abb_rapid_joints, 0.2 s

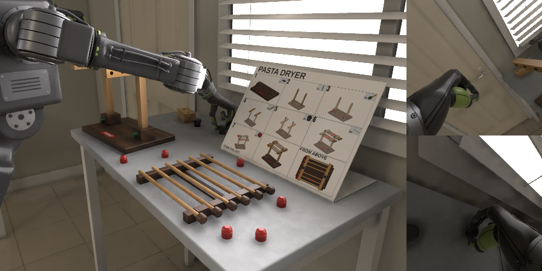R joints 71 25 -82 64 38 -73 81, 654 -213 28, -1 0 -100, 83 -56 -1, 25, tips 16 28 124, 24 67 125, 6 69 125, -10 40 63, -21 39 57. L joints 82 91 -61 117 -90 47 -170, 471 350 337, 40 -14 -91, -85 31 -42, 0, tips 14 -45 124, 17 -53 125, 6 -45 63, -10 -43 56, -22 -42 51. Torso joints 469. Base. Camera -296 -926 401, 72 61 -33, 65 -76 0
T_ROB_R: MoveAbsJ [70.5,24.8,-82.0,63.7,37.6,-73.3,81.0], vmax, fine, tool0;
T_ROB_R: g_MoveTo 25.3;
T_ROB_R: Set_thumb [15.8,27.6,123.6];
T_ROB_R: Set_index [23.6,66.7,125.2];
T_ROB_R: Set_middle [6.4,69.1,124.8];
T_ROB_R: Set_ring [-9.8,40.4,62.6];
T_ROB_R: Set_little [-21.2,38.9,56.6];
T_ROB_L: MoveAbsJ [82.3,90.8,-61.3,117.3,-89.8,47.2,-169.7], vmax, fine, tool0;
T_ROB_L: g_MoveTo 0.0;
T_ROB_L: Set_thumb [13.8,-44.6,124.0];
T_ROB_L: Set_index [16.9,-52.8,125.5];
T_ROB_L: Set_middle [6.1,-44.7,63.0];
T_ROB_L: Set_ring [-10.0,-43.4,55.7];
T_ROB_L: Set_little [-21.8,-41.7,51.0];
Set_torso [469.3];
Set_base [0.0,0.0,0.0];

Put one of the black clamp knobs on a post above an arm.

T_ROB_R: MoveAbsJ [71.3,25.2,-81.5,64.6,38.0,-74.5,80.6], vmax, fine, tool0;
T_ROB_R: g_MoveTo 10.1;
T_ROB_R: Set_thumb [16.7,47.2,117.7];
T_ROB_R: Set_index [22.3,56.0,122.1];
T_ROB_R: Set_middle [6.2,57.2,120.9];
T_ROB_R: Set_ring [-9.8,40.4,60.4];
T_ROB_R: Set_little [-20.1,39.7,54.4];
T_ROB_L: Set_thumb [17.2,-66.2,114.3];
T_ROB_L: Set_index [20.7,-30.5,114.6];
T_ROB_L: Set_middle [6.1,-44.4,63.2];
T_ROB_L: Set_ring [-10.2,-43.1,55.6];
T_ROB_L: Set_little [-21.3,-41.2,51.4];
Set_base [0.1,0.1,0.0];
